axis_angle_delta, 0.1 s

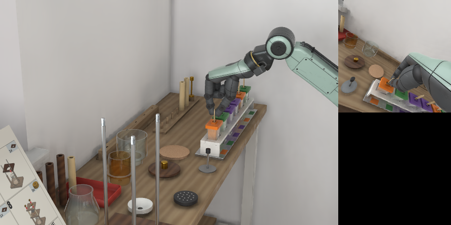R 303 353 130, 10 14 -98, 70 70 17, 0, tips 19 49 148, 22 64 150, 8 54 76, -14 52 67. Base. Camera -1054 955 681, 88 -30 -35, -32 -95 1

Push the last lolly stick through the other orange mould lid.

position: 0.0 0.0 0.0; rotation: -0.87 0.49 0.00 0.3; thumb: 0.2 1.3 -0.5; index: 0.2 -1.3 -0.5; middle: 0.0 0.0 0.0; ring: 0.0 0.0 0.0
base: 0.0 0.0 0.0
